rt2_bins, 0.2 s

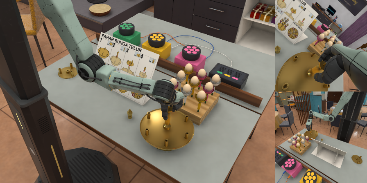R 332 -452 178, 0 -2 -100, 96 29 0, 46, tips 19 24 149, 30 89 150, 8 89 150, -14 49 79. Base. Camera -371 -978 1060, 52 54 -66, 72 -69 0

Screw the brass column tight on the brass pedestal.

0 128 128 127 129 127 183 153 128 128 128 128 128 128 128 128 128 128 128 128 128 128 128
